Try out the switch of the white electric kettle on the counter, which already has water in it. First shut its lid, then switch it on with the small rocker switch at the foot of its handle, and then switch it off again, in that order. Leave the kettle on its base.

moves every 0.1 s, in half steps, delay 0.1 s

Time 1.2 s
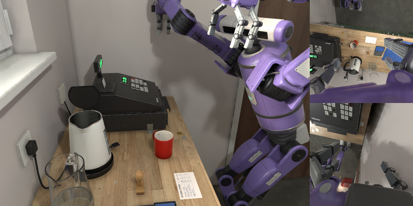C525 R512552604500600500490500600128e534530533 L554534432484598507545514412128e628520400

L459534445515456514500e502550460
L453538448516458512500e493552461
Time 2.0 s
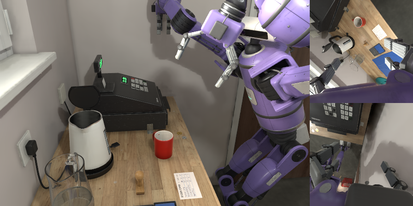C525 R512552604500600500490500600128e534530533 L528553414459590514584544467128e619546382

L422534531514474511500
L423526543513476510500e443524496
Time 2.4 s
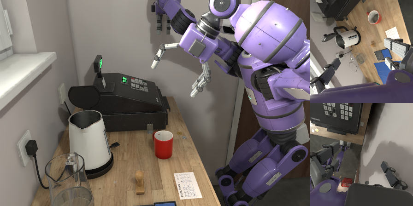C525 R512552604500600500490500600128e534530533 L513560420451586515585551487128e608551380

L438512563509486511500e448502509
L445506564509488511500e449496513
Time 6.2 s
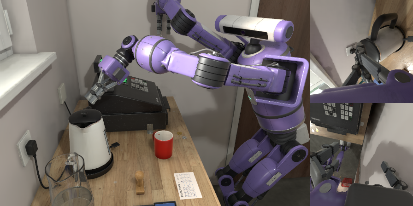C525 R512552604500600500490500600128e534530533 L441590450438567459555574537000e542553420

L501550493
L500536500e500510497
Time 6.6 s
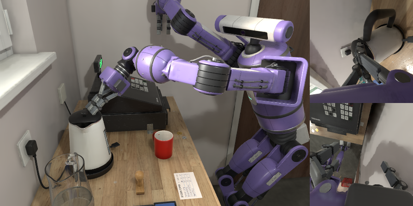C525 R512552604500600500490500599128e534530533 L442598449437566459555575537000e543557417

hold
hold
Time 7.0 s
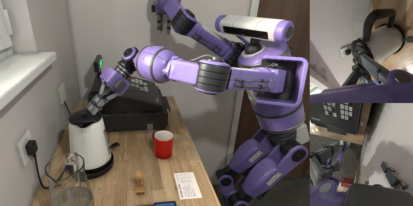C525 R512552604500600500490500600128e534530533 L442598449437566459555575537000e543557418

L529484522501498496500
L552476535507494490500
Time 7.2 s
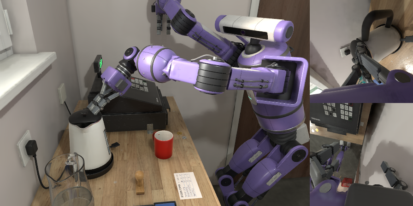C525 R512553604500600500490500600128e534530533 L444598450438567459556574537000e543557417

L571480545512490484500
L570494539514488483500
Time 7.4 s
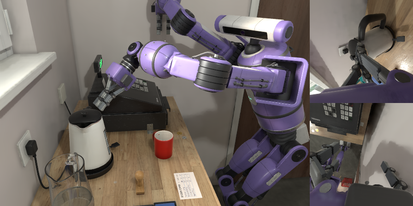C525 R511552604500600500490500599128e534530533 L450595454442571460558571541000e544555418

L560514532512488481500
L542546520509492484500
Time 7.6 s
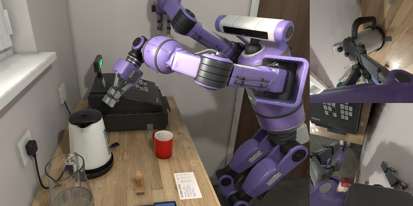C525 R512552604500600500490500600128e534530533 L458595459448576461560565547000e544553418

L520572511507496490500
L506588503
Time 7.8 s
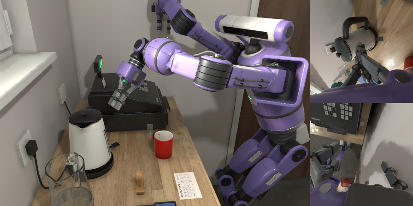C525 R512552604500600500490500600128e534530533 L462601461453580462562560550000e543554418

L499594499e493538496
L497594497e493536499
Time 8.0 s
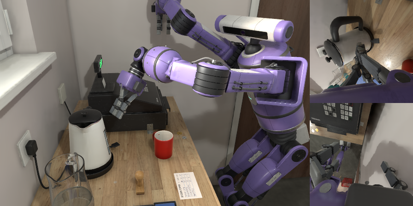C525 R512552604500600500490500600128e534530533 L462612461454581463562559551000e543559417

L497588497
L497568497
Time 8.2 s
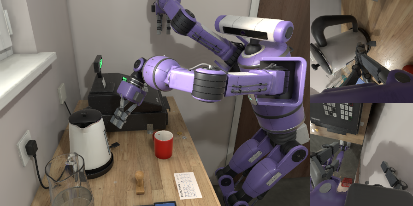C525 R512552604500600500490500600128e534530533 L461622460454581462562559551000e542563417

L500552497
L500522500
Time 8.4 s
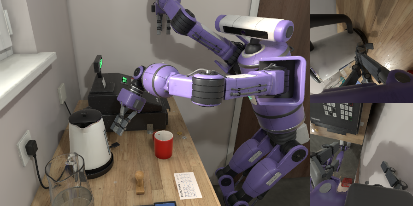C525 R512553604500600500490500600128e534530533 L461629460454581462562559551000e541567417

L500506500
hold
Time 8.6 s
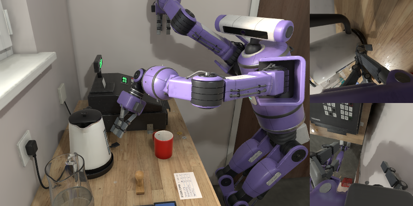C525 R512552604500600500490500599128e534530533 L461631460454581463562559551000e541568417

hold
hold
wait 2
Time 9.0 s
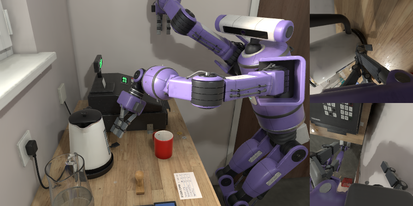C525 R512552604500600500490500600128e534530533 L461631460454581463562559551000e541568417

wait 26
L500502500
L503508500
L504518498
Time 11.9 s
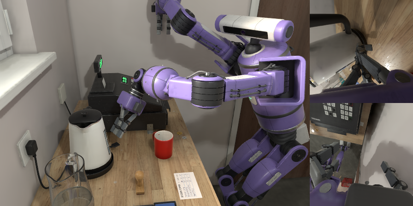C525 R512552604500600500490500600128e534530533 L461631460454581463562559551000e541568417

L501530496
L499538499
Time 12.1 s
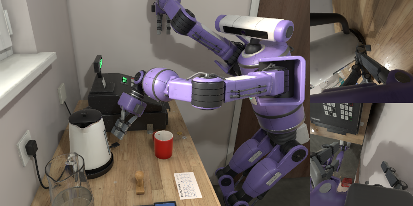C525 R512552604500600500490500600128e534530533 L462634460454581463562559551000e541569417

L497540500
L499536499
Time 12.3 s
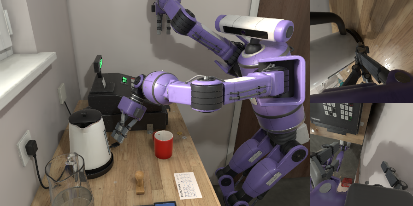C525 R512552604500600500490500600128e534530533 L461638460454581463562559551000e541572417

L501528499
L500522500
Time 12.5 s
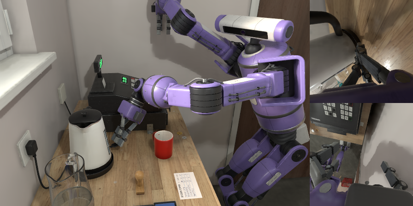C525 R512552604500600500490500600128e534530533 L461642459454581463562559551000e540574417

L500516500
L500514500
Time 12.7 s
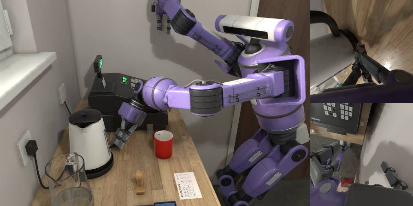C525 R512552604500600500490500600128e534530533 L461644459454581463562559551000e540575418

hold
L501500501
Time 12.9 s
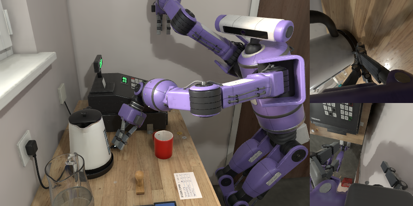C525 R512552604500600500490500600128e534530533 L461645459454581463562559551000e540576418

L506490505
L513480507
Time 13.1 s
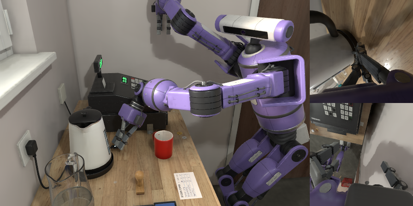C525 R512552604500600500490500600128e534530533 L462645460454581463562559551000e540576418

L527480498
L539488490
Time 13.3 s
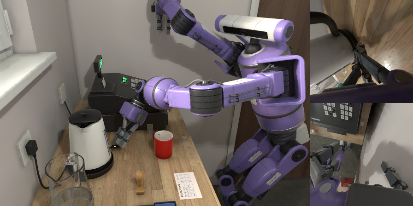C525 R512552604500600500490500599128e534530533 L464643460454581463562559551000e540575417

L534504496e508492488
L519516507
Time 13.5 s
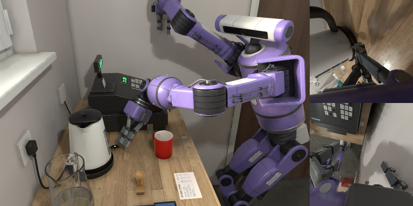C525 R512552604500600500490500600128e534530533 L468642459454581463562559551000e542574414

L507514507
hold
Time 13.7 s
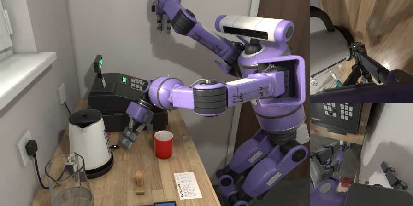C525 R512552604500600500490500600128e534530533 L470644460454581463562559551000e542573414

L500500500
hold
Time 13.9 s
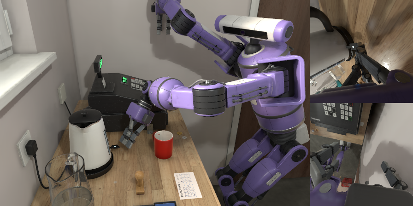C525 R512552604500600500490500599128e534530533 L470644460454581463562559551000e542574414

hold
hold
hold
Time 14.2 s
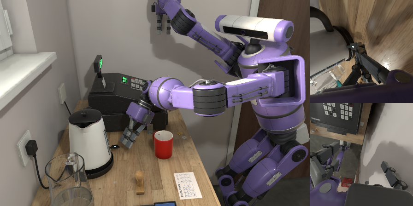C525 R512552604500600500490500600128e534530533 L470644460454581463562559551000e542574414

hold
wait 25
L500512500
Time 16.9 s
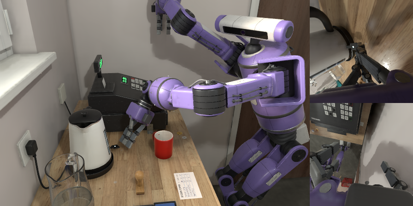C525 R512552604500600500490500600128e534530533 L470644460454581463562559551000e542574414

L499524499
L493526496
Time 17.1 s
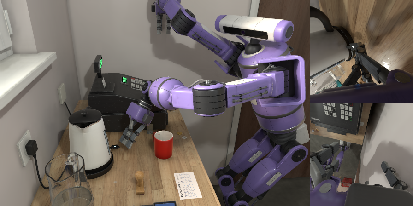C525 R512552604500600500490500600128e534530533 L470645460454581463562559551000e542574414

L490520493
L490512490
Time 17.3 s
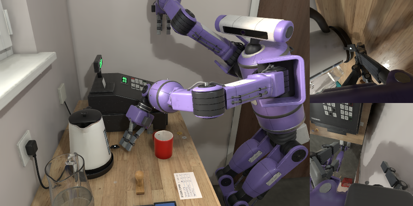C525 R512552604500600500490500600128e534530533 L469648460454581463562559551000e542576415

L490504490
L490500493
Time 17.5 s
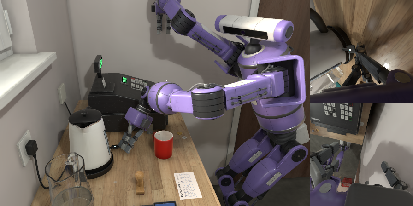C525 R512552604500600500490500600128e534530533 L468650459454581463562559551000e542577415

L493500496
L497494497
